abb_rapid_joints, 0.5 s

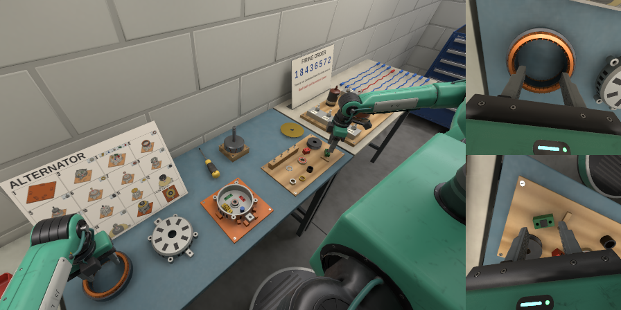R joints 108 79 -122 124 -96 76 6, 432 -397 54, 0 1 -100, -63 78 0, 48. L joints 94 85 -103 106 -93 81 25, 473 539 62, 0 0 -100, 7 -100 0, 56. Torso joints 644. Base. Camera 112 369 700, 57 -41 -71, -58 -82 1
T_ROB_R: MoveAbsJ [107.6,78.9,-121.9,124.5,-95.6,75.5,6.5], vmax, fine, tool0;
T_ROB_R: g_MoveTo 48.1;
T_ROB_L: MoveAbsJ [93.6,85.4,-103.5,105.7,-92.6,80.5,24.6], vmax, fine, tool0;
T_ROB_L: g_MoveTo 55.9;
Set_torso [643.8];
Set_base [0.0,0.0,0.0];

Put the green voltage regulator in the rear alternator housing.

T_ROB_R: MoveAbsJ [103.4,77.9,-123.3,123.3,-98.9,71.2,6.7], vmax, fine, tool0;
